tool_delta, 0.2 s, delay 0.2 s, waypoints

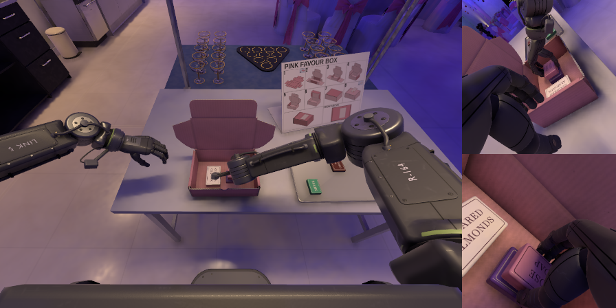R 17 598 360, 0 100 0, -1 0 100, 40, tips 12 11 105, 17 64 105, 3 64 105, -10 64 103, -23 62 92. L -240 478 325, 17 98 3, -97 18 -17, 44, tips 13 -11 104, 17 -68 105, 4 -68 105, -10 -68 102, -23 -70 92. Base. Head 0 53. Camera 1413, 0 80 60, 100 0 0

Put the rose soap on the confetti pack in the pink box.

R498500498500500500486t501510499i500495499m500498500r501498500l501499500 L500499500500500500500t500500500i501500500r500500500l500501500 B500499500
